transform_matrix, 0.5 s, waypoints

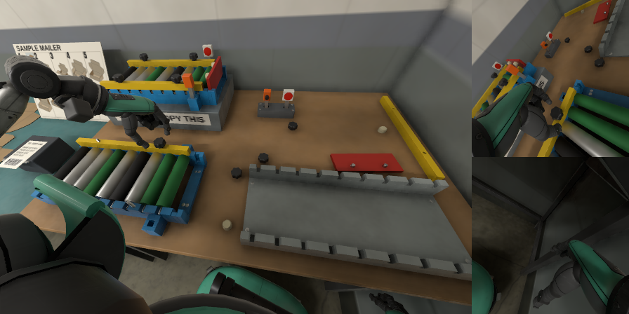R 224 -289 603, 0 0 -100, 100 0 0, 96, tips 15 -12 123, 21 106 124, 4 106 125, -13 107 122, -28 104 102. L 348 373 955, 0 0 -100, -93 36 0, 29, tips 15 -16 124, 15 -77 126, 6 -43 75, -9 -40 66, -22 -39 60. Base. Head 24 42. Camera 148 34 1250, 56 30 -77, 40 -91 -7
right matrix: 0.000 1.000 -0.001 0.224 1.000 0.000 0.000 -0.289 0.000 -0.001 -1.000 0.603; gripper: 0.096; thumb: 0.015 -0.012 0.123; index: 0.021 0.106 0.124; middle: 0.004 0.106 0.125; ring: -0.013 0.107 0.122; little: -0.028 0.104 0.102
left matrix: -0.358 -0.934 0.000 0.348 -0.934 0.358 0.002 0.373 -0.002 0.001 -1.000 0.955; gripper: 0.029; thumb: 0.015 -0.016 0.124; index: 0.015 -0.077 0.126; middle: 0.006 -0.043 0.075; ring: -0.009 -0.040 0.066; little: -0.022 -0.039 0.060
base: 0.000 0.000 0.000
head: 0.419 0.732

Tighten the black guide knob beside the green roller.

left matrix: -0.359 -0.933 0.000 0.347 -0.933 0.359 0.002 0.371 -0.002 0.000 -1.000 0.943; ring: -0.010 -0.040 0.066; little: -0.021 -0.039 0.059
head: 0.417 0.731
